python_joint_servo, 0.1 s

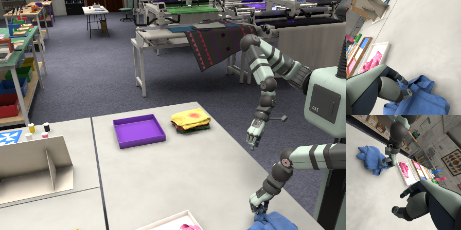R joints 129 25 49 140 38 31 -22, 394 -62 208, 6 0 -100, 84 54 5, 15, tips 13 20 104, 13 59 105, 6 36 62, -8 34 55. L joints 92 37 64 102 48 20 -50, 486 154 64, -22 8 -97, -92 32 24, 6, tips 13 -26 105, 13 -52 105, 5 -36 62, -8 -34 56. Torso joints 797. Base. Camera 1043 870 893, -26 -86 -44, -95 30 -3
right.servo_j([2.250, 0.438, 0.854, 2.439, 0.669, 0.535, -0.376])
right.gripper.move(0.015)
right.move_thumb(0.013, 0.020, 0.104)
right.move_index(0.013, 0.059, 0.105)
right.move_middle(0.006, 0.036, 0.062)
right.move_ring(-0.008, 0.034, 0.055)
left.servo_j([1.600, 0.654, 1.115, 1.777, 0.833, 0.343, -0.866])
left.gripper.move(0.006)
left.move_thumb(0.013, -0.026, 0.105)
left.move_index(0.013, -0.052, 0.105)
left.move_middle(0.005, -0.036, 0.062)
left.move_ring(-0.008, -0.034, 0.056)
torso.move(0.797)
base.move(0.000, 0.000, 0.000)

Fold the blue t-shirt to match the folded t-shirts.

right.move_thumb(0.013, 0.021, 0.104)
left.servo_j([1.602, 0.658, 1.114, 1.783, 0.833, 0.346, -0.865])
left.gripper.move(0.003)
left.move_thumb(0.013, -0.028, 0.105)
left.move_index(0.013, -0.051, 0.105)
left.move_middle(0.004, -0.036, 0.062)
left.move_ring(-0.009, -0.034, 0.055)
